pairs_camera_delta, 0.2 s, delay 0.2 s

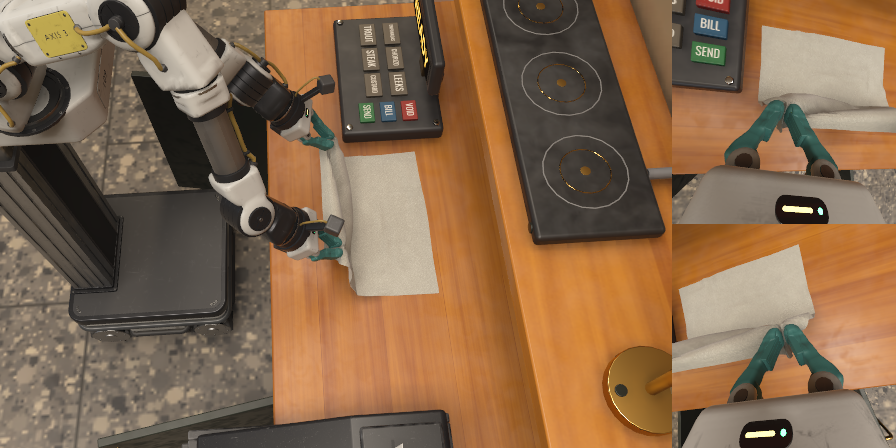R -4 39 1098, 64 31 71, 6 89 -45, 2. L -18 -152 1193, 64 40 66, -7 88 -46, 2. Camera 2013, 0 -45 -89

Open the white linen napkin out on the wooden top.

R: position x=-52 y=+28 z=+47 rotation rx=-0.5 ry=-6.8 rz=+3.4 grip=+3 | L: position x=-52 y=+27 z=+46 rotation rx=+0.8 ry=-8.7 rz=-0.3 grip=+2
